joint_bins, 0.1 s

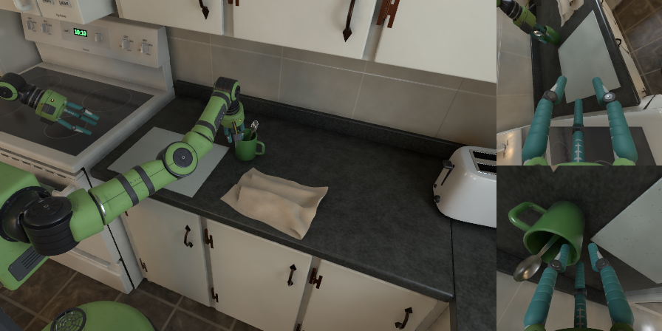R joints 84 25 -42 37 50 -92 -66, 690 -331 84, 31 4 -95, -89 38 -27, 35. L joints 138 56 -128 130 -67 23 -32, 439 49 182, 36 -74 -57, -90 -12 -41, 47. Torso joints 647. Camera -168 -734 774, 70 28 -66, 39 -92 2

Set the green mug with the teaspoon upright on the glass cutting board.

128 127 128 127 128 129 128 87 128 128 128 128 128 128 128 118 128
